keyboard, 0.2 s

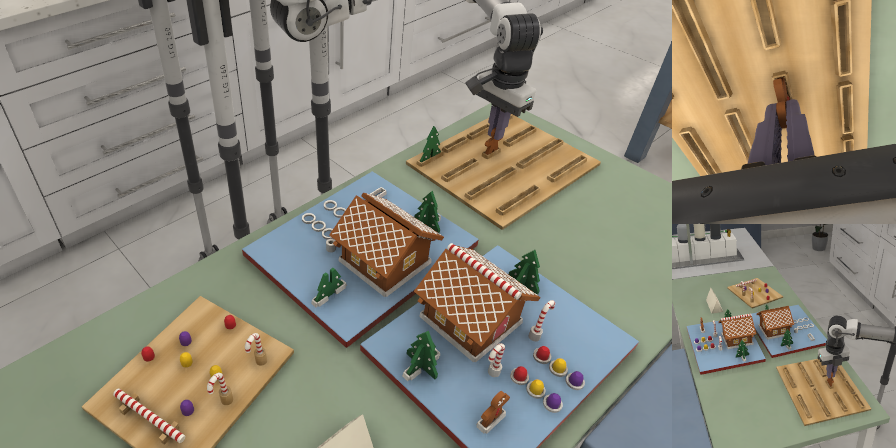R 343 713 1049, 0 100 0, -62 0 78, 7. Base. Camera 781, 0 68 73, 100 0 0

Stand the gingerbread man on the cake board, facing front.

> a4 r15 s2 x7
